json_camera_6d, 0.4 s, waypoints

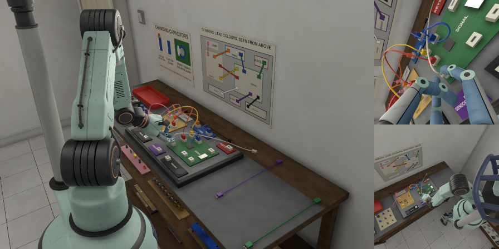R -63 43 1306, 67 36 65, -52 85 6, 26, tips 0 28 100, 15 9 146, -15 9 147. Base. Camera 758, -8 -87 -49
{"arm": {"position": [-0.063, 0.043, 1.306], "rotation": [0.530, 0.382, -0.757, -0.522, 0.851, 0.064], "gripper": 0.026, "thumb": [0.000, 0.028, 0.100], "index": [0.015, 0.009, 0.146], "middle": [-0.015, 0.009, 0.147]}, "base": [0.000, 0.000, 0.000]}

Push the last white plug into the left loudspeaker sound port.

{"arm": {"position": [-0.067, 0.040, 1.302], "rotation": [0.529, 0.387, -0.755, -0.518, 0.852, 0.073], "gripper": 0.028, "thumb": [0.000, 0.028, 0.102], "index": [0.016, 0.010, 0.146], "middle": [-0.017, 0.009, 0.147]}, "base": [0.000, 0.000, 0.000]}
